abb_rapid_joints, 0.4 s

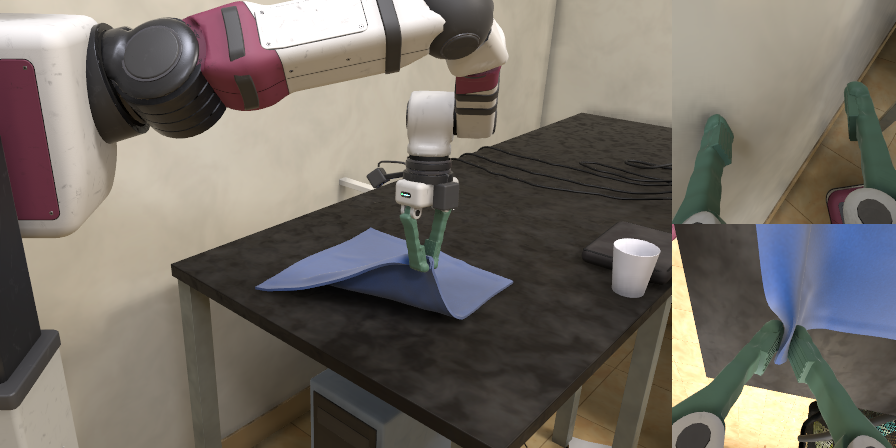R joints -43 106 90 -70 57 -54, 229 -510 808, -14 1 -99, 64 -77 -9, 4. L joints -43 -4 101 -108 13 101, 288 212 661, 84 0 -54, 0 -100 0, 100. Torso joints 659. Camera -602 -367 1221, 92 -2 -39, -2 -100 0
T_ROB_R: MoveAbsJ [-43.2,106.0,90.1,-70.4,56.8,-54.0], vmax, fine, tool0;
T_ROB_R: g_MoveTo 3.8;
T_ROB_L: MoveAbsJ [-42.8,-4.5,101.5,-107.9,13.4,101.2], vmax, fine, tool0;
T_ROB_L: g_MoveTo 100.0;
Set_torso [658.8];

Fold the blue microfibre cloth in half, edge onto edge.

T_ROB_R: MoveAbsJ [-26.6,94.8,76.4,-77.6,67.4,-62.9], vmax, fine, tool0;
T_ROB_R: g_MoveTo 0.0;
T_ROB_L: MoveAbsJ [-42.8,-4.4,101.5,-108.3,13.4,101.6], vmax, fine, tool0;
